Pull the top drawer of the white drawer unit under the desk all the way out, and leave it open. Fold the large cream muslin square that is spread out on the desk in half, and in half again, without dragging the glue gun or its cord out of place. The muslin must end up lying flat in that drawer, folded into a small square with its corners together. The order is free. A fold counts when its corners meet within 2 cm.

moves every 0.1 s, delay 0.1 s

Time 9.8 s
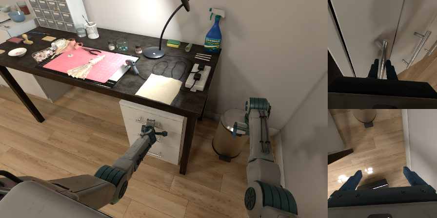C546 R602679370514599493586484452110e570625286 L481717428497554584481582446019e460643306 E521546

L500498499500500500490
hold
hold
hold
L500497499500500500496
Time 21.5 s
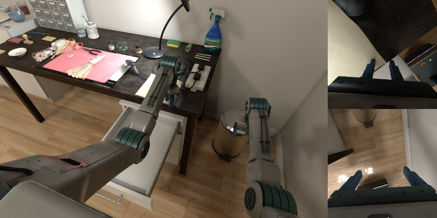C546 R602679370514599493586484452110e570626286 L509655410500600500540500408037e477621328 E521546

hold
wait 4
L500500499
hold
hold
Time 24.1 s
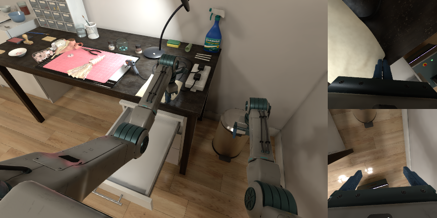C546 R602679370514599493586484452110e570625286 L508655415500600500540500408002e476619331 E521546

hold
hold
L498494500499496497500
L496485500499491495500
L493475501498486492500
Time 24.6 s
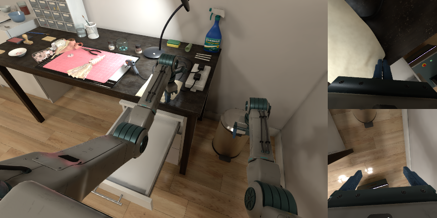C546 R602679370514599493586484452110e570625286 L507655415501600500542499409002e476618331 E521546

L490469502498484490500
L486468503498482489500
L482470505498481489500
L478474506497481489500
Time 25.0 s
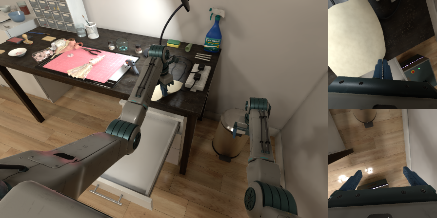C546 R602679370514599493586484452110e570626286 L504646416512599499557493418002e470618334 E521546

L475477508497481489500
L471481508498482489500
L469484509498482489500
L468490509498481489500
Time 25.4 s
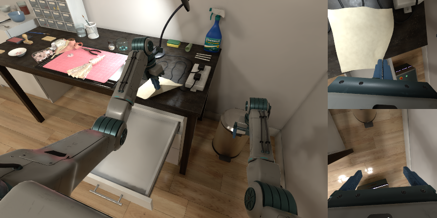C546 R602679370514599493586484452110e570626286 L494637419527596501574480436002e459617337 E521546

L468494509498481489500
L468500509498481489500
L469503509498481488500
L471508508498481488500
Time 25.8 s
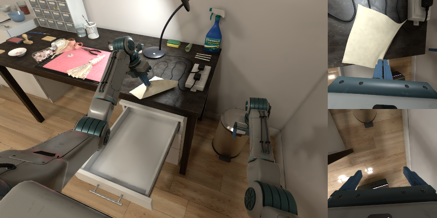C546 R602679370514599493586484452110e570626286 L483636423539592506583468455002e445618337 E521546

L473512507498481489500
L477517506498482489500
L480520505498482489500
L485522504498482490500
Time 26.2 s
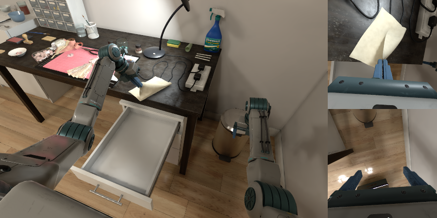C546 R602679370514599493586484452110e571625286 L473641426549586514586454476002e432620333 E521546

L489522502498483490500
L493520501499486492500
L496516500499489494500
L498509500499493496500
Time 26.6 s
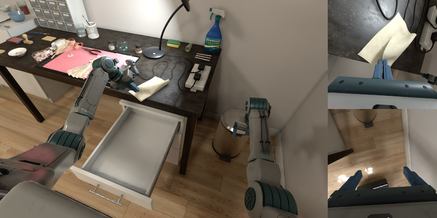C546 R602679370514599493586484452110e571625286 L469649427556580522583444494002e425624328 E521546

hold
hold
hold
L498498500499501500500
L495496502497503500500
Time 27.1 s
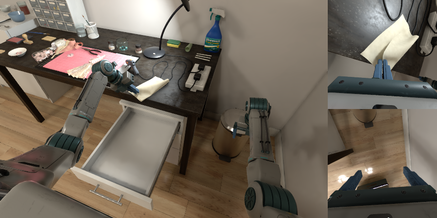C546 R602679370514599493586484452110e571625286 L469651427557579524581442499002e423625326 E521546

L492495505494505499500
L490494507493506499500
L489495507492507499500
L488497506492507499500
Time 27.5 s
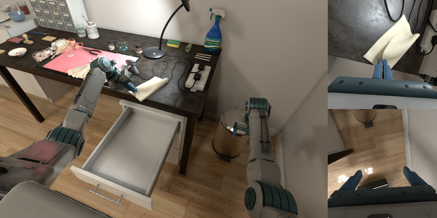C546 R602679370514599493586484452110e571625286 L466650429559579516581441498002e424621331 E521546

L489500506492507499500
L490502505492506499500
L493502504493505499500
L495501502495504499500
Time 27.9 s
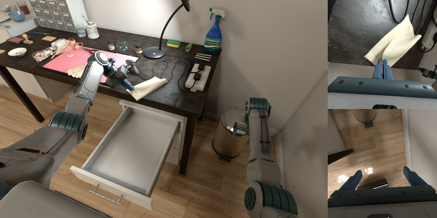C546 R602679370514599493586484452110e571626286 L462651432561579503579439497002e428611339 E521546

hold
L499498499
hold
hold
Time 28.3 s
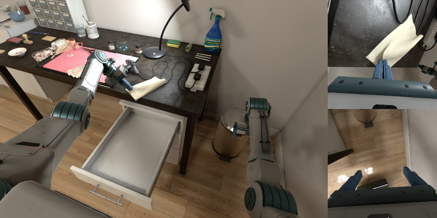C546 R602679370514599493586484452110e571626286 L461651432562579497579438497002e430606343 E521546

L501498499500500500510
L501497499500500500508
L502496499
L503495498500500500512
L502493498
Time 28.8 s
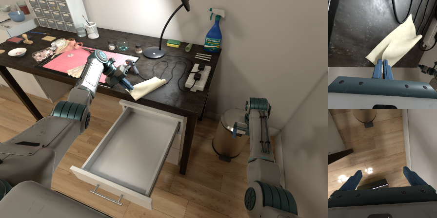C546 R602679370514599493586484452110e571626286 L461651433561579497579438497012e430606343 E521546

L500491498
L495487499
L492482499500500500514
L491476499
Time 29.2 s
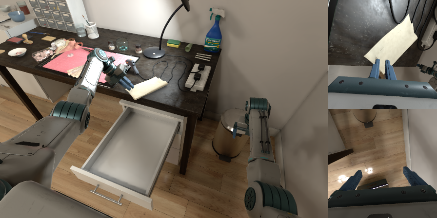C546 R602679370514599493586484452110e571626286 L461649433561579497579438497014e429606343 E521546

L493472498501501500507
L497474498502505500500
L501479498504509501500
L505487498505515502500
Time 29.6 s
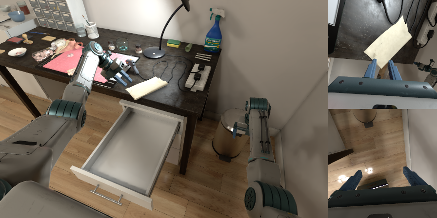C546 R602679370514599493586484452110e571626286 L458642433561579497579438496031e427604344 E521546

L507494498506518502500
L507497498507520502500
L507499497507521502500
L506498497508521502500
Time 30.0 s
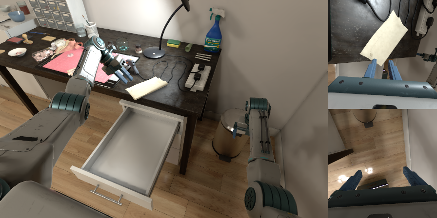C546 R602679370514599493586484452110e571626286 L460638433558581490577441475031e431599347 E521546

L506498498508521502503
L506499498508521502500
L507499498507521503500
L506499497507521503500
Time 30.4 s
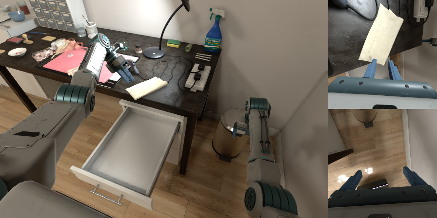C546 R602679370514599493586484452110e571626286 L462638432553583483568446450031e436593351 E521546

L506498497507521503500
L506498498508521502500
L506498498508521502500
L506499498508520502500
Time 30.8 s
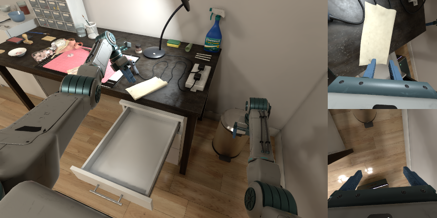C546 R602679370514599493586484452110e570626286 L464638432545586477553454429034e441587354 E521546

L507499498507520502500
L506499498507520503500
L506498498508521503503
L506498497508521503500
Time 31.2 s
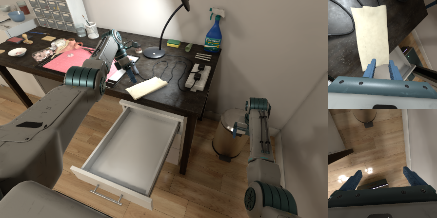C546 R602679370514599493586484452110e570626286 L466639433537589475534462414034e446581356 E521546

L505498497508521502500
L505499498507521502500
L506499498507521502500
L507498498507521502500
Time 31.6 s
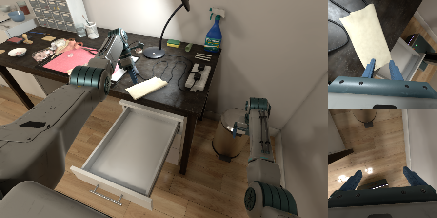C546 R602679370514599493586484452110e570626286 L467639433528593475511471405037e449581356 E521546

L506499498508520502500
L505499498508520502500
L505499499508521502500
L506499499507521502500
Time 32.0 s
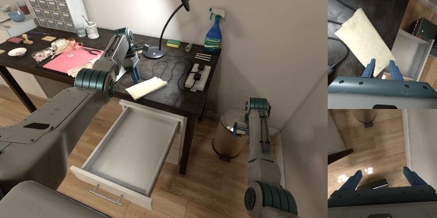C546 R602679370514599493586484452110e570626286 L469639433519596478486480403037e452584355 E521546

L506498500507521502500
L506499499507521502500
L506499499508521502503
L506499500508520502500
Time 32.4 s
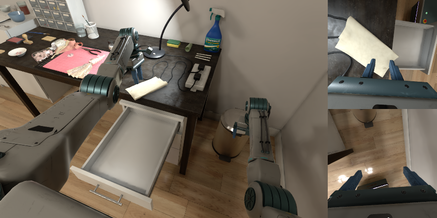C546 R602679370514599493586484452110e570626286 L471640434511598482461488409037e455588353 E521546

L506498501508520503500
L506498501507520503500
L507499501507521502500
L507499500507521502500
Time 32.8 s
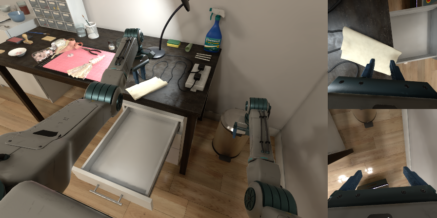C546 R602679370514599493586484452110e570626286 L473640435505599490439495421040e457594351 E521546

L507498501507520502500
L505498500506517502500
L504498500505514501500
hold
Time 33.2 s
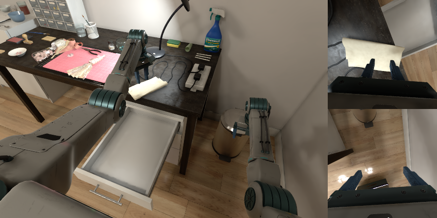C546 R602679370514599493586484452110e570626286 L476640435501600496423498436040e459598349 E521546

L502499499502504500500
hold
hold
hold
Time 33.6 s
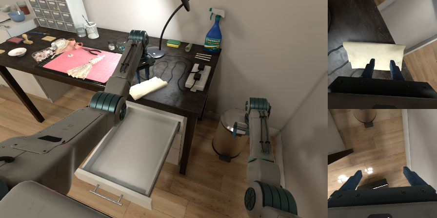C546 R602679370514599493586484452110e570626286 L476640436500600500417500444040e459600348 E521546

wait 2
L507502496500499500512
L514507493500499500531
L523513489500498500500
L527517488500497501540
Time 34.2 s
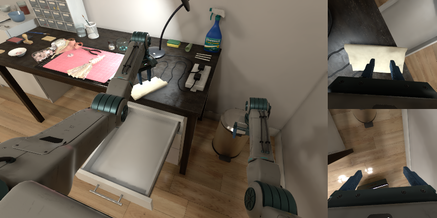C546 R602679370514599493586484452110e570626286 L479641435500600500417500444040e460601347 E521546

L525519489
L519518492
L508515497500499500500
L500512501
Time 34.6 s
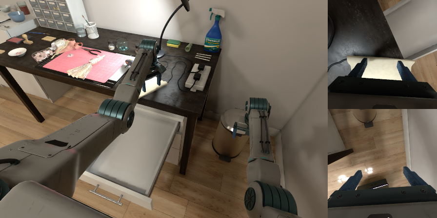C546 R602679370514599493586484452110e570626286 L487649432499600500419500441080e465605344 E521546

L495509504
L493506505
L493503505
L492500506
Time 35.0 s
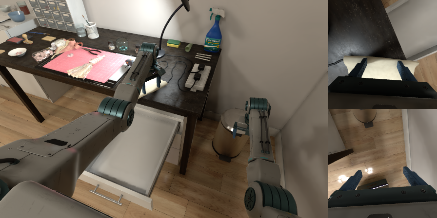C546 R602679370514599493586484452110e570626286 L486653433500600500419500441080e465603345 E521546

L491499506
L491498507
L492498506
L494498505
